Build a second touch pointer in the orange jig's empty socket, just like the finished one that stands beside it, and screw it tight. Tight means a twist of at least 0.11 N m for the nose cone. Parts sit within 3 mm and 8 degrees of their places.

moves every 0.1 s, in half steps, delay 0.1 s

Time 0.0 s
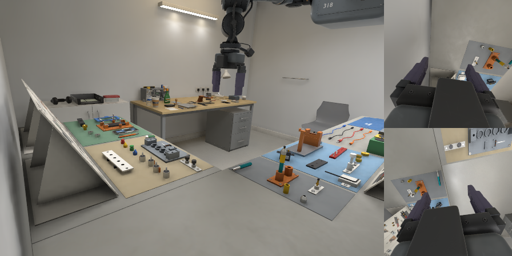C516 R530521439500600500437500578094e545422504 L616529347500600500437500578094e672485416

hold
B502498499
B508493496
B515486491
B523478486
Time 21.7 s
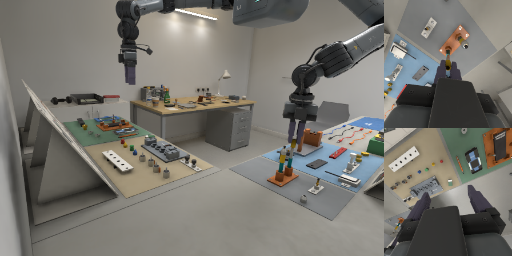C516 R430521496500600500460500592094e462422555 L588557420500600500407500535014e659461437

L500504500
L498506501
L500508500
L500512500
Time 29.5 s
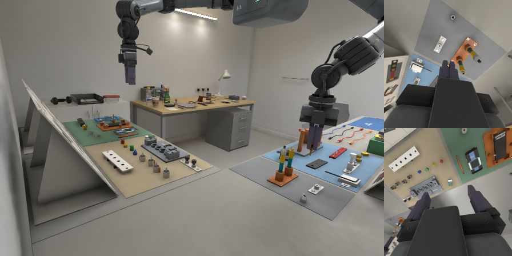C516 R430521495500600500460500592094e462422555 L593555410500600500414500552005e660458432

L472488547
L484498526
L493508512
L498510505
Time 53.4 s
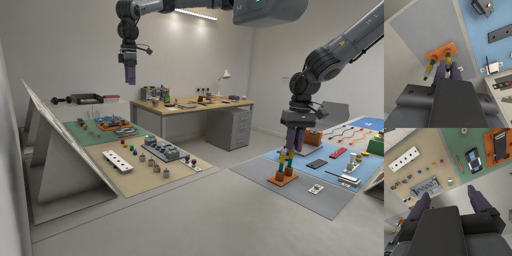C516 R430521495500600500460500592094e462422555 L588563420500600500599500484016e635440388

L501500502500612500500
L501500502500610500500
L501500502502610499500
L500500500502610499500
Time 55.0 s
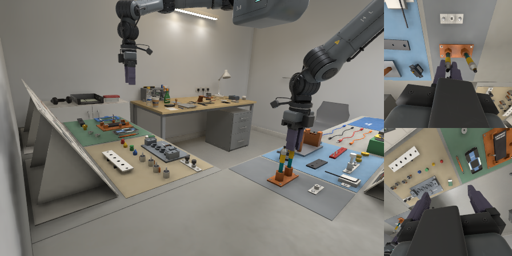C516 R430521495500600500460500592094e462422555 L588564420500600500411500455016e628438384

L501502502502512499500e488498495
L501502502502512499500e478492486
L500502504503512501500e470492484
L500502504500512500500e466490481
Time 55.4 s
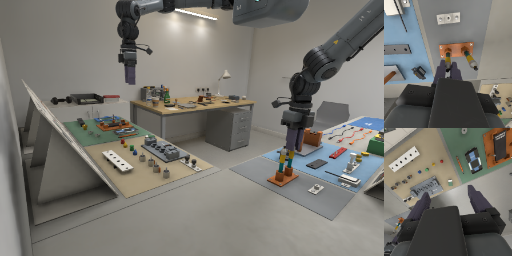C516 R430521495500600500460500592094e462422555 L588564420500600500407500463016e624437381

L502500499500510500515e465490484
L502500499502506499511e479492490
hold
hold
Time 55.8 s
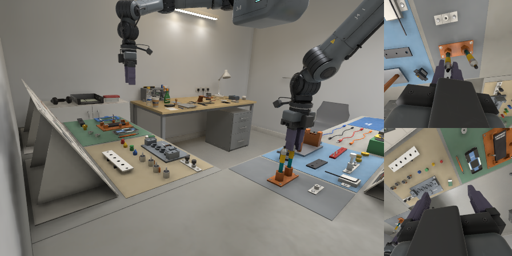C516 R430521496500600500460500592094e462422555 L588564420500600501405500468031e620435379

hold
hold
hold
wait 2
L500500500500472500500
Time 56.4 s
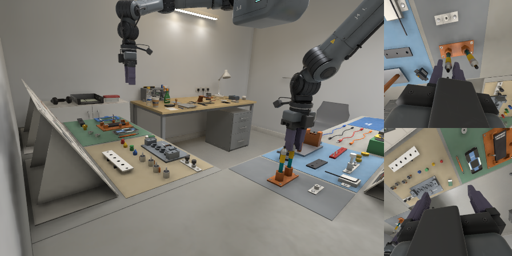C516 R430521496500600500460500592094e462422555 L588564420500600501405500468027e620435379

L500500500500440500500
L500500500500416500500
L499500498498398501500
L499500498500390500500
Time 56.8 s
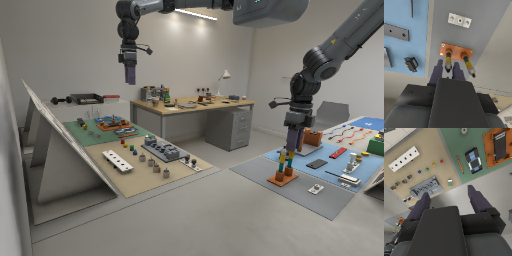C516 R430521496500600500460500592094e462422555 L588564420500600500440500420027e621435379

L500500500500390500500
L499500498500390500500
L498500501500390500500
L500500500500388500500
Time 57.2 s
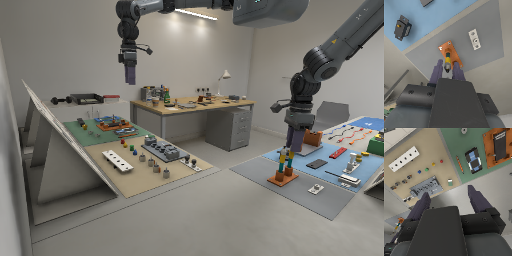C516 R430521496500600500460500592094e462422555 L588564420500600500520500402027e622436380

L500502500500388500500
L500500500500390500500
L498500501498390501500
L500500500498390501500
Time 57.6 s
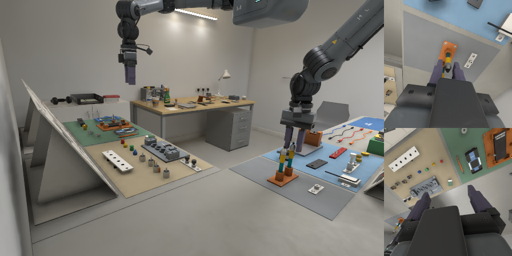C516 R430521495500600500460500592094e462422555 L588564420500600499586500450027e623436380

L498500501500390500500
L500498500500390500500
L502500499500390500500
L502500499500388500500e497498499
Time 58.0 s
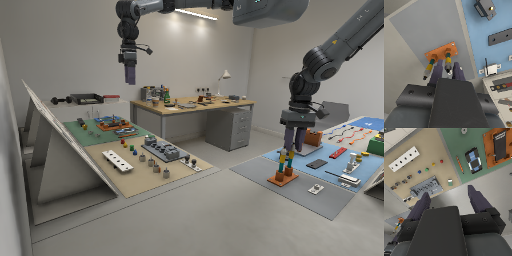C516 R430521496500600500460500592094e462422555 L588564420500600499595500531027e624437381

L500500500500388500500
L497500499499390503500
L500500500500390500500
L502500499500390500500
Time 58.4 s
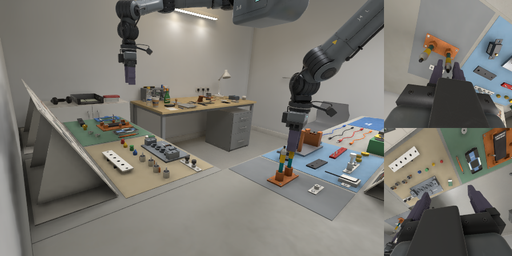C516 R430521496500600500460500592094e462422555 L588564420500600499541501591027e624437381

L499500498501390502500
L501500502501388502500
L500500500500388500500
L498500501500390500500
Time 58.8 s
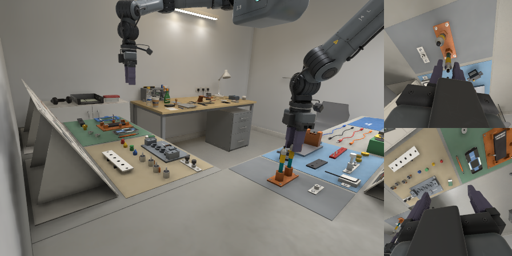C516 R430521496500600500460500592094e462422555 L588564420500600499458501591027e626437382

L500500500500390500500
L500500500500390500500
L500500500501396502500
L500500500501428502500
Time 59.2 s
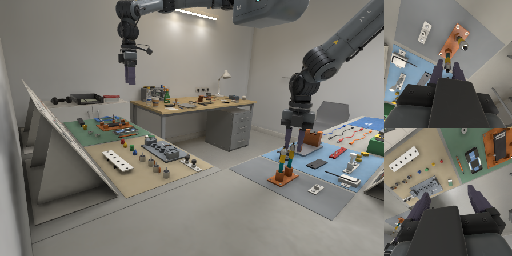C516 R430521496500600500460500592094e462421555 L587564420500600500405500532027e627437383

L500500500500460500500
L498500501500476500500
L498500501500480500500
L500500500500482500500
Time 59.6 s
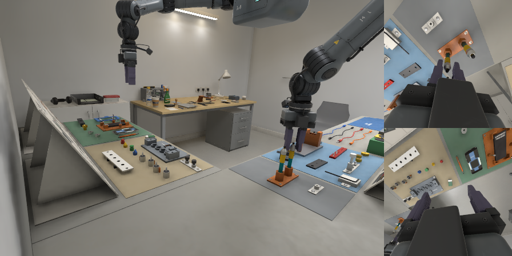C516 R430521496500600500460500592094e462421555 L587564420500600500400500508027e627438383

L500500500500482500500
L500500500500480500500
L500500500500480500500
L500500500500480500500
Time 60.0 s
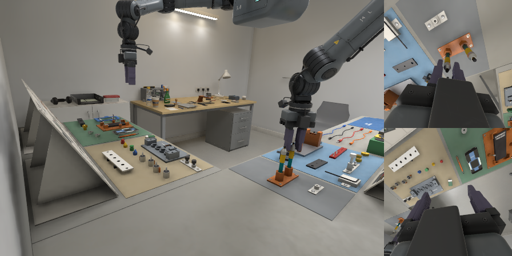C516 R430521496500600500460500592094e462421555 L587564420500600500400500493027e628438383

L499500503500480500500
L499500503500482500500e529512519
L499500503500480500500e557522539
L503500501500478500500e565526551
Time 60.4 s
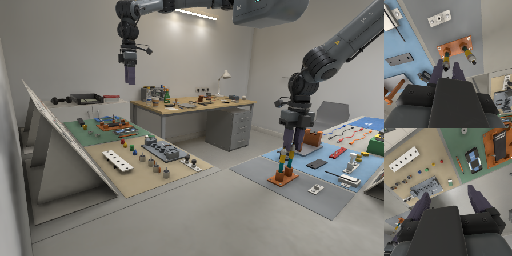C516 R430521496500600500460500592094e462422555 L587564420500600500402500478027e634440388

L498500496500478500500e562526554
L500500496498476501500e558528559
L501500497498476501500e551528559
L500500500500478500500e543530561
